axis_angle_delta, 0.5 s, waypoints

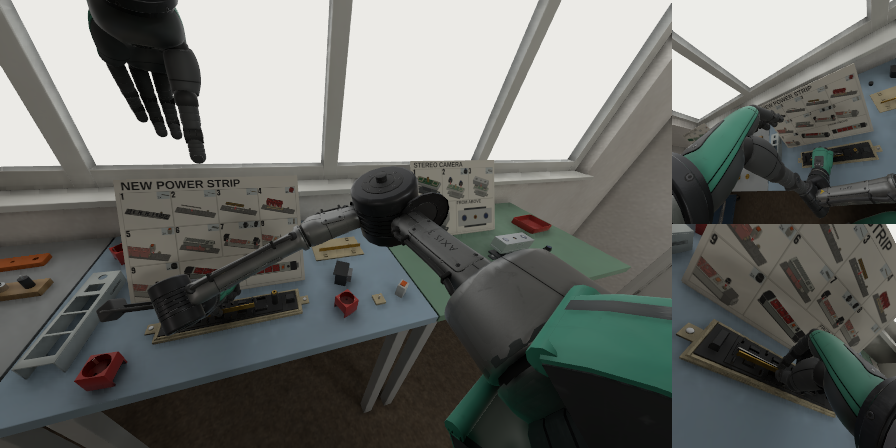R 535 -46 41, 7 -7 -99, 91 -41 10, 0, tips 15 42 124, 16 54 126, 6 44 66, -10 41 60, -21 40 54. L 492 -73 424, 0 0 -100, -100 0 0, 96, tips 15 12 123, 21 -106 124, 4 -106 125, -13 -107 122, -28 -104 102. Base. Camera 144 -52 509, 66 -51 -55, -57 -82 9

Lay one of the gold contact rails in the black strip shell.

right position: 0.1 0.3 -0.2; rotation: 0.06 0.03 1.00 0.2; thumb: 0.0 0.6 -0.2; index: 0.1 -0.6 -0.2; middle: 0.0 0.0 0.0; ring: 0.0 0.0 0.0; little: 0.0 0.1 -0.1
left position: 0.0 0.0 0.0
base: 0.0 0.0 0.0
